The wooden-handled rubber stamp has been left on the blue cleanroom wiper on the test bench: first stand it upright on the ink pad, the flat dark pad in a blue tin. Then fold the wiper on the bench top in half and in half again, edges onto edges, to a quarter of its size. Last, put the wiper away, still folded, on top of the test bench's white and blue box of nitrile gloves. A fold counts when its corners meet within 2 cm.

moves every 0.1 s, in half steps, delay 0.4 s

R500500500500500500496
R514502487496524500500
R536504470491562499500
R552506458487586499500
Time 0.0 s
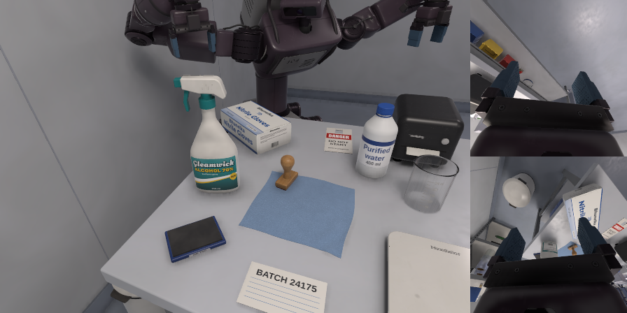C533 R470545458500600501594500534094e417532517 L661560498500600500594500535094e704521573

R555506456486594496496e512466451
R555506456485594494492e513472445
R554506455484592491500e516476444
R553506456483590490496e517480443
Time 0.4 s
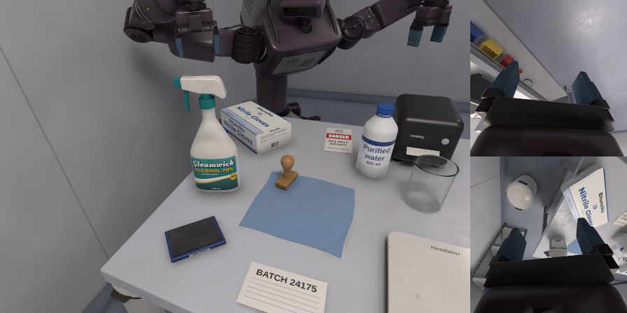C533 R477546453499600495600501498090e418527512 L661560498500600500594500535094e704521573

R553506456484590488500e518486437
R551508455483590486496e520492429
R552512454483590486500e522502421
R551514451480588486497e526516411
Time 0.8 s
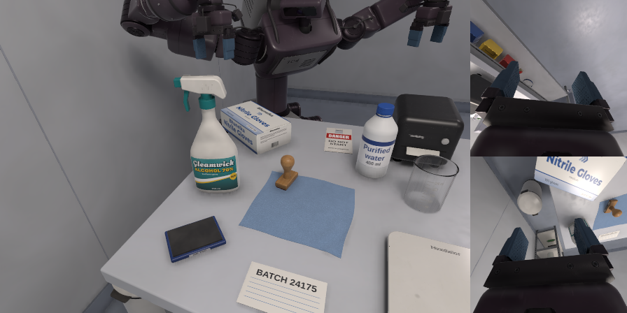C533 R488547444497599486576493436078e421522500 L661560498500600500594500535094e704521573

R551516451477586487500e529530401
R549518447476586486500e537546392
R550522446474588485500e546564384
R550526441470588485495e559574382
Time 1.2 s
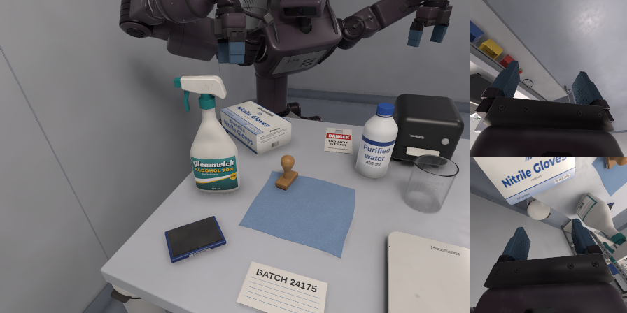C533 R499549434493597476521478405071e426522483 L661560498500600500594500535094e704521573

R547528442469582487500e562568395
R541526449469570489500e556546422
R536526454471562490500e551518444
R535528451468560491500e549498454
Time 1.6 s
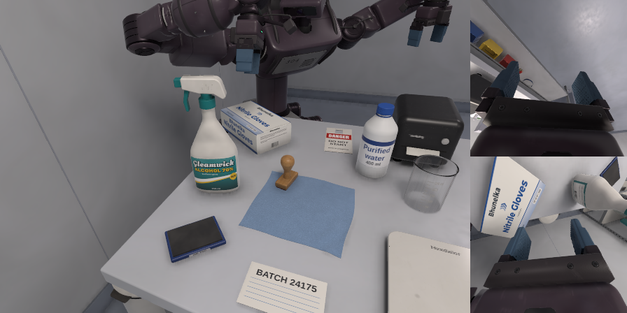C533 R509554423484592465459461417066e436535460 L661560498500600500594500535094e704521573

R536532445464562491500e552486458
R538536441458564489497e559482458
R541540436450566487500e567482455
R546544432444568484500e575486453
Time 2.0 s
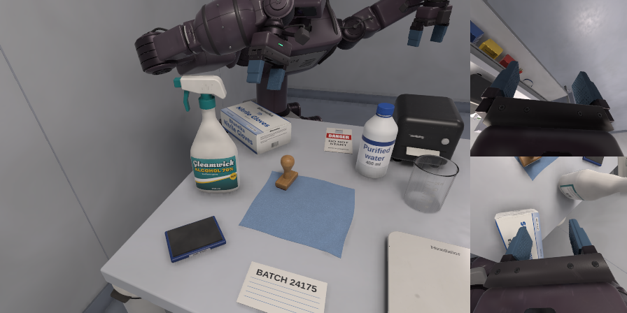C533 R518559412471585456424452456066e447540446 L661560498500600500594500535094e704520573

R545544429439566481497e583486456
R540546435437560482497e580492461
R526554443437550482500e569504468
R511564453437540485500e549520475
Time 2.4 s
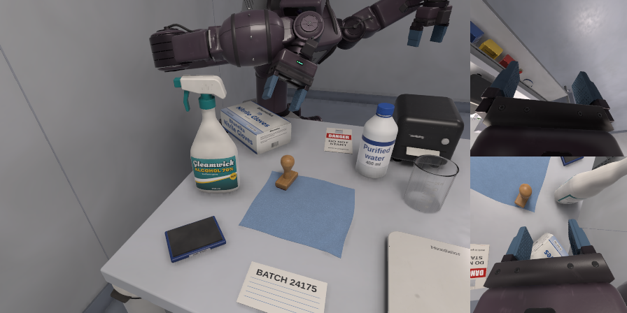C533 R527567399455571446412454514063e462537436 L661560498500600500594500535094e704520573

R494570466442530488500e533526482
R488562481457520491500e520524489
R491534492477508496500e509510496
hold
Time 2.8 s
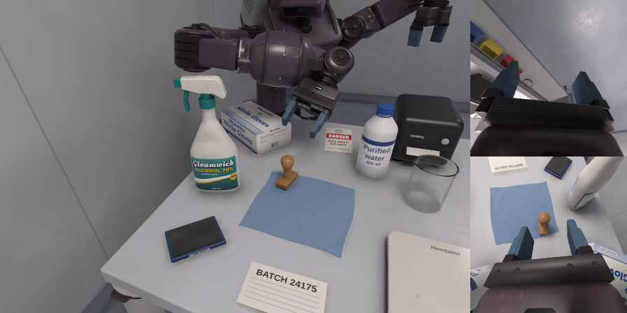C533 R533578387441551438422484561060e476538429 L661560498500600500594500535094e703520573

hold
hold
hold
R481510480e494488503
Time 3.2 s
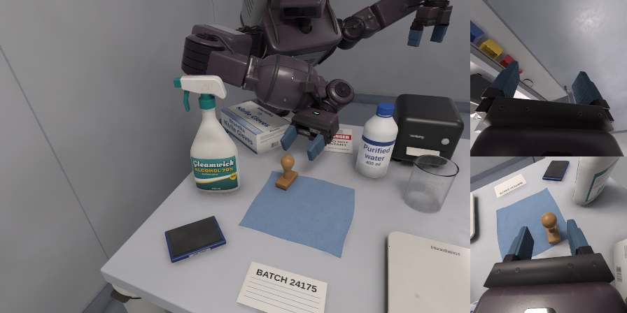C533 R531586384437540434428500569060e479540428 L661560498500600500594500535094e703520573

R464520463500500500488e489478507
R460522461e486484508
R470516471
R484510484
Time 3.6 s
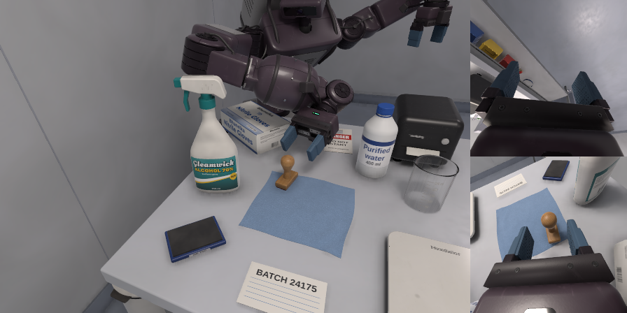C533 R530587383437540434428500569060e478539428 L661560498500600500594500535094e703520573

hold
hold
R501498503500500500460
R501500503500500500460
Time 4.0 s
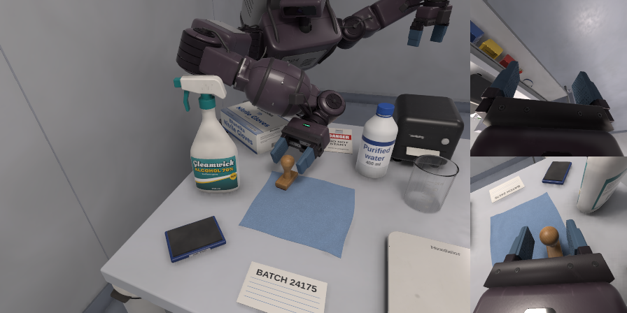C533 R523591376437540434428500569048e476538429 L661560498500600500594500535094e704520573

R500502500500500500466
hold
hold
hold
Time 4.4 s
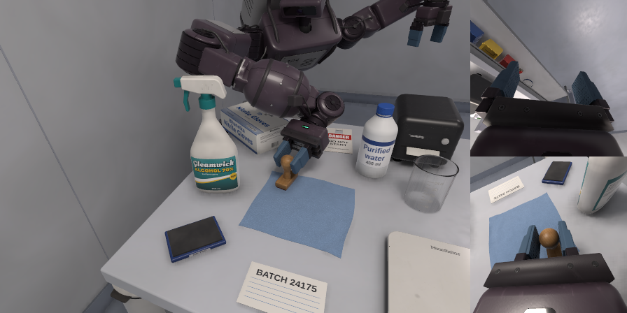C533 R523591376437540434428500569030e476538429 L661560498500600500594500535094e704520573

R500500500
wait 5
R501474487501504498500
R497452473502510497500
R485456462503522495500
R472480456504534493500
R465496452505540496500
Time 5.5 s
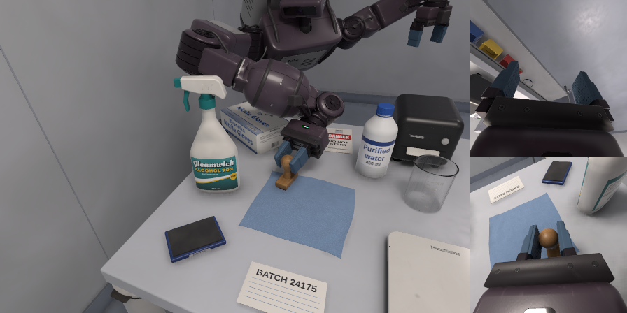C533 R523591376437541434428500569030e476538430 L661560498500600500594500535094e704520573

R463500451504540498500e535506488
R461498455501540498500e545496486
R460498454499540502500e549500487
R453500453497540505500e549514487
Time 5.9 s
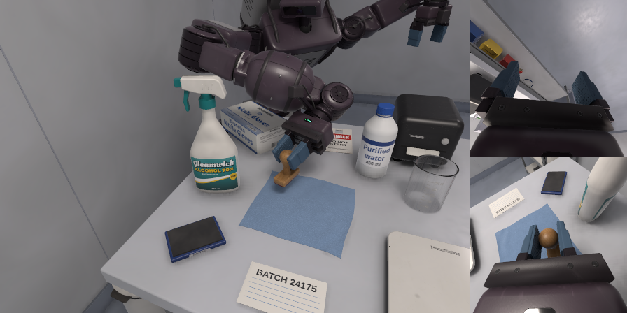C533 R520584367427545448442500582030e480537428 L661560498500600500594500535094e704520573

R446502453499538506500
R437502457499534506500
R434500462497528505500
R431502467498522503500
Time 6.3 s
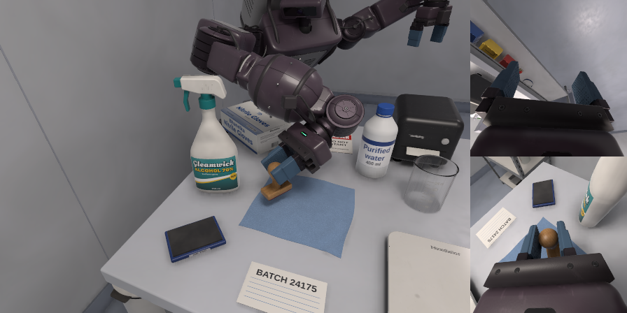C533 R511583357415545472469499595030e490538425 L661560498500600500594500535094e703520573

R431502472499518502500
R430502474501518503500
R433502476501516503500
R459504483
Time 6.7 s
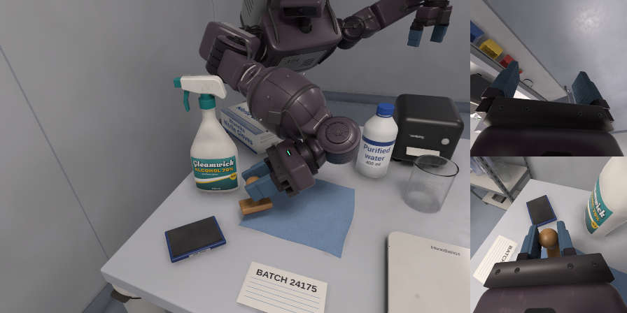C533 R498583348409542493492500600030e497544424 L661560498500600500594500535094e704520573

R483502493
R498498499
R500498500500500500500
hold
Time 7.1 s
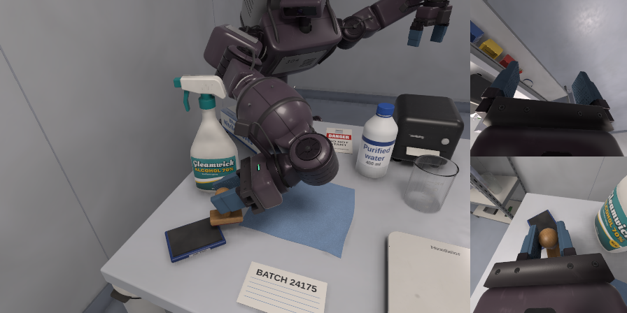C533 R485584343409541505505500600030e502551423 L661560498500600500594500535094e704520573

hold
R484504496
R471506490
R465512489
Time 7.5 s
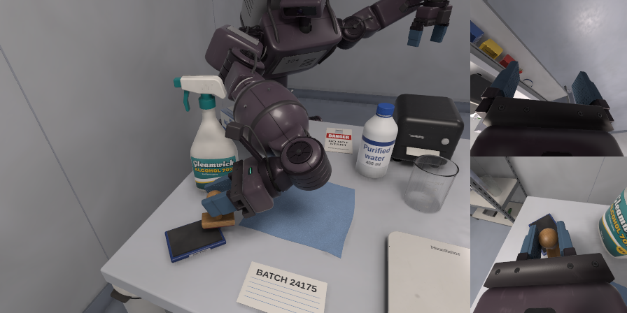C533 R484584342409541504505500600030e502551423 L661560498500600500594500535094e704520573

R471514490
R479514493
R490516497500500500525
R498512499
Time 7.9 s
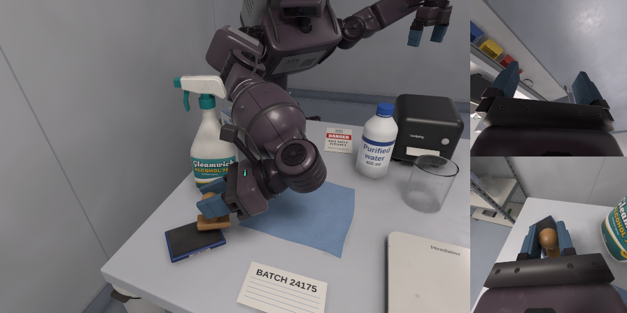C533 R480585341409541505505500600030e503553423 L661560498500600500594500535094e704520573

hold
hold
hold
hold
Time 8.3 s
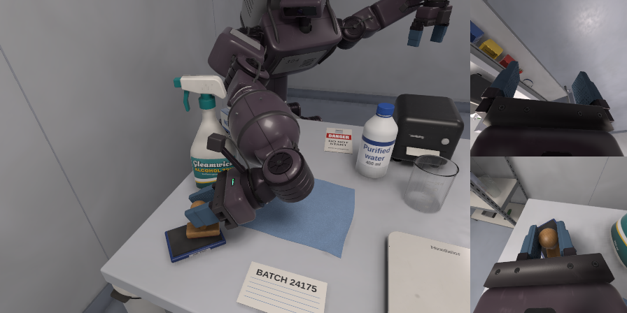C533 R476588340409541505505500600030e505556423 L661560498500600500594500535094e704520573

hold
hold
hold
hold
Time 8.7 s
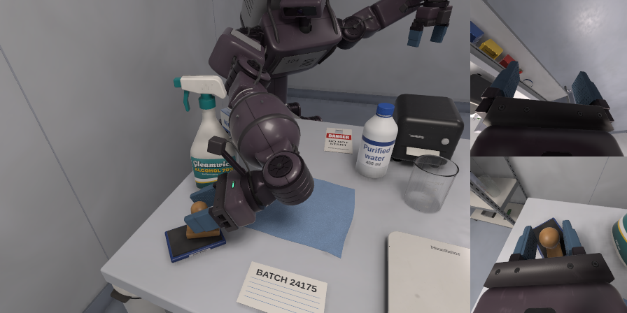C533 R477588340409540505505500600055e505557423 L661560498500600500594500535094e704520573

hold
R527488502
R554478503501498498500
R564474509505494491500
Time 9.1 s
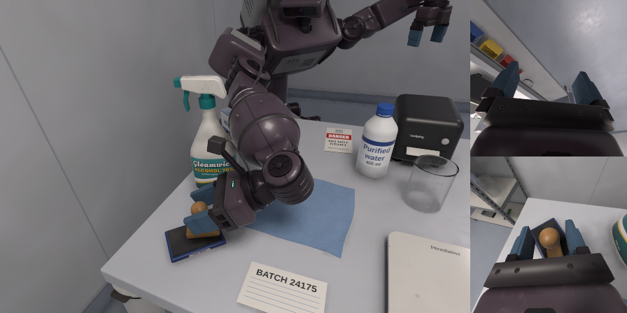C533 R477588340409541505505500600055e505557423 L661560498500600500594500535094e704520573

R556478516511488485500
R553478521514484480500
R564476530517476475500
R571472536522466469500
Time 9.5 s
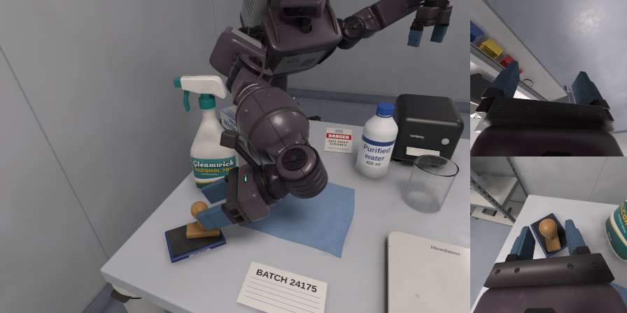C533 R485585341410543503503498600055e506553422 L661560498500600500594500535094e704520573

R571474541529458466500
R568476542535452467496
R560486539541448473500e458468517
R553492537543444477493e467472513
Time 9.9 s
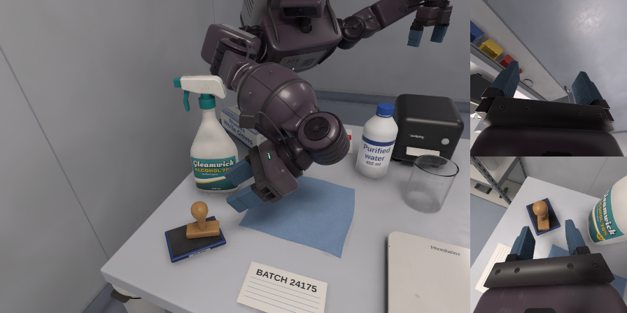C533 R498580347418557494484487598055e494541424 L661560498500600500594500535094e704520573

R542496536547440479500
R536498534548436481497
R532500532547434483500
R529504530543432485497
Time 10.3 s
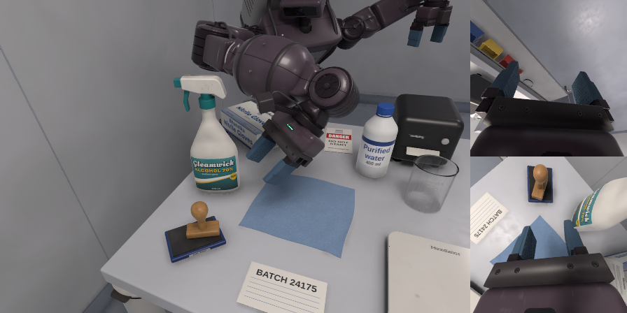C533 R510576354433573487451470582048e486535427 L661560498500600500594500535094e704520573

R527506529540432486500
R523508529540430486496
R523506529538428485500
R520506530534426485497e475496511
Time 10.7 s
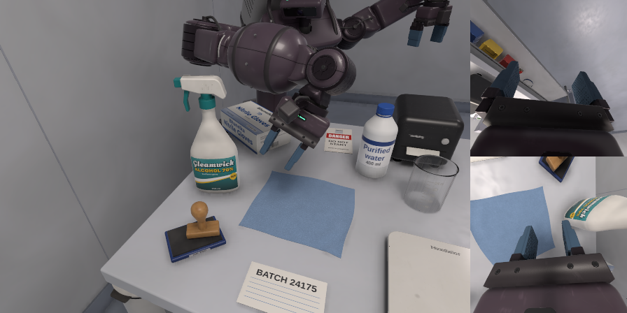C533 R518576363451586486415457531042e478532430 L661560498500600500594500535094e703520573

R520508530530424485500
R518508529528424484497
R515514530527424485500
R511518529522422485497
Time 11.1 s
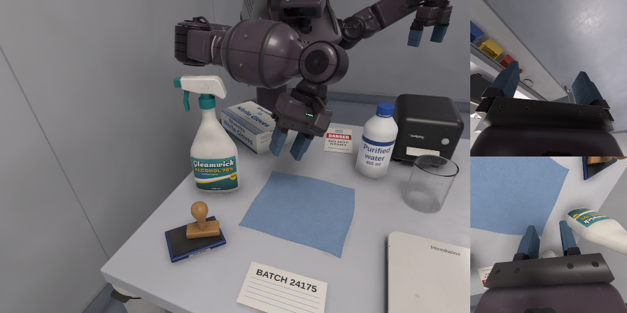C533 R522577368465593490409463480035e475533431 L661560498500600500594500535094e703520573

R505522528520420486500
R497524529517418487500e468506516
R489534528514418487500e464506519
R481540528511418488497
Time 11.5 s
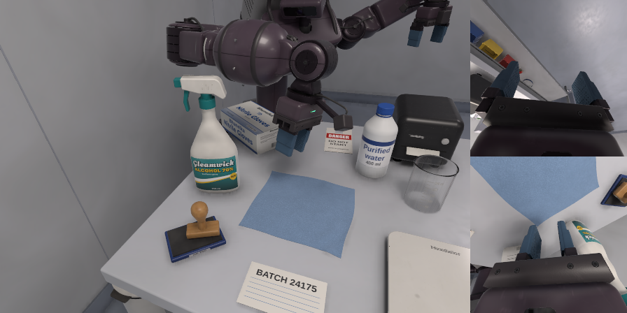C533 R526580374480598494433481428029e469533433 L661560498500600500594500535094e704520573

R475546527509416489500
R475546527507418488500
R482530520505444491500
R493512508502476497500
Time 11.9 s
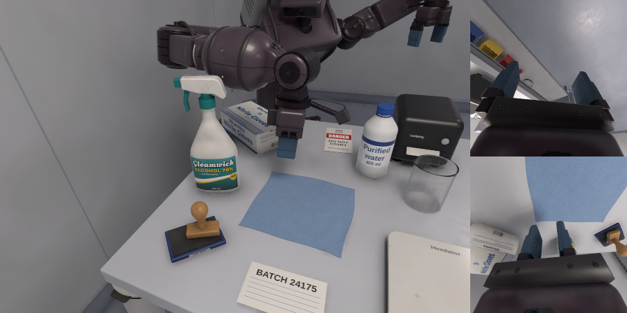C533 R524587381493600497492497400026e460536438 L661560498500600500594500535094e703520573

hold
hold
R501524503
R504548505
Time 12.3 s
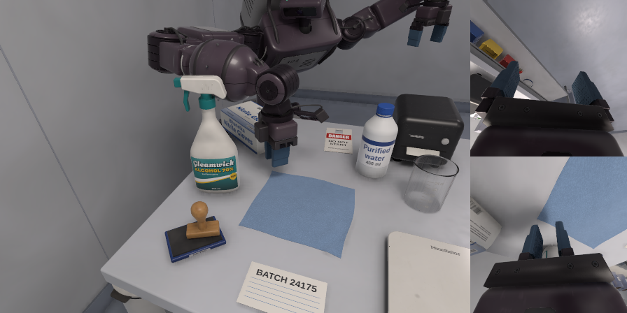C533 R520593385500600500532500405026e454538441 L661560498500600500594500535094e703520573

R505552503
R503538499500502500500
R500526500e504500498
R500522500
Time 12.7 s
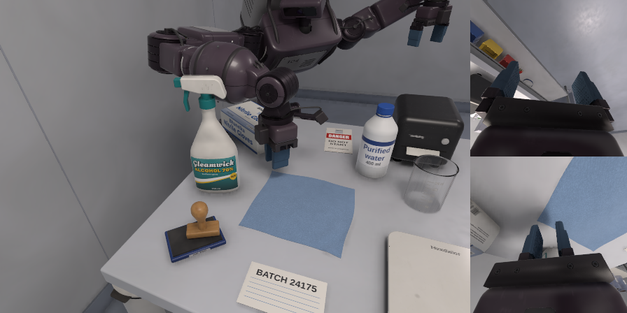C533 R521597386500600500532500405026e454539441 L661560498500600500594500535094e703520573

R500514500
hold
hold
R501506498500500500495
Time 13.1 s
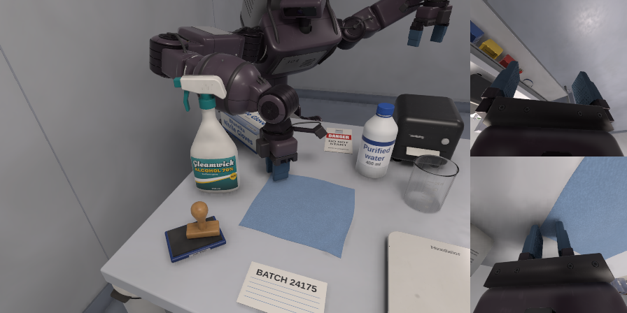C533 R521604386500600500531500405026e455541440 L661560498500600500594500535094e703520573

R502508497500500500490
R501508494500500500490
R501508494500500500490
R500508496
R500508496500500500493
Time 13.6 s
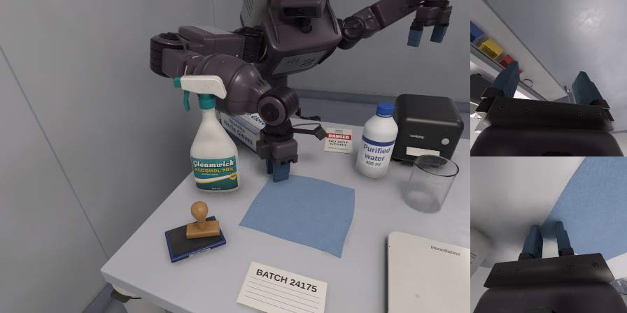C533 R521605386500600500531500405022e455541440 L661560498500600500594500535094e704520573

R501508494
R501508494500500500497
R501508494
R500508493
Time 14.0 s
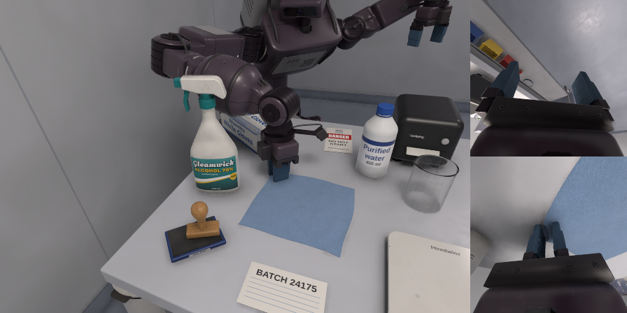C533 R522605385500600500531500405008e456541439 L661560498500600500594500535094e704520573

R500508493
R500508496
hold
R501506498
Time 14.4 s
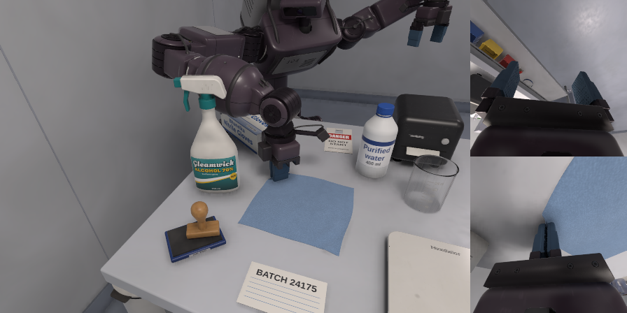C533 R522605383500600500531500405002e457541439 L661560498500600500594500535094e703520573

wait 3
R499504497
R500494496
R501482494
R504474493
R504472493
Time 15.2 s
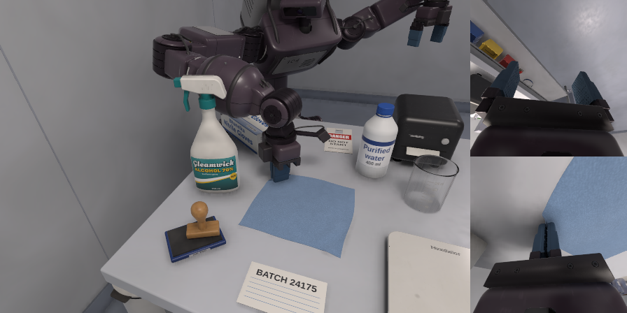C533 R522605383500600500531500405002e457541438 L661560498500600500594500535094e703520573

R500484496
hold
hold
hold
